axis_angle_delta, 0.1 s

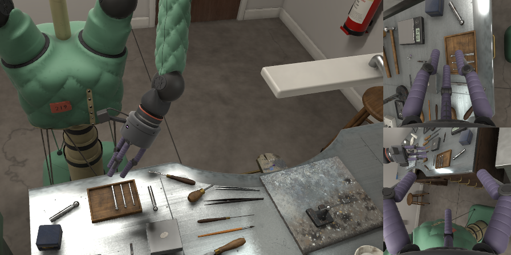R 390 -227 230, 65 58 -49, 50 -81 -29, 102. L 582 71 134, 28 -57 -77, -94 -30 -13, 31. Camera 1108 7 873, -61 29 -74, 31 95 11

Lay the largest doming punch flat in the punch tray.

right position: 0.0 0.0 0.0; rotation: 0.31 -0.79 0.53 0.1; gripper: 10.2
left position: 0.2 -4.9 -2.8; rotation: 0.40 -0.40 -0.83 10.3; gripper: 3.1
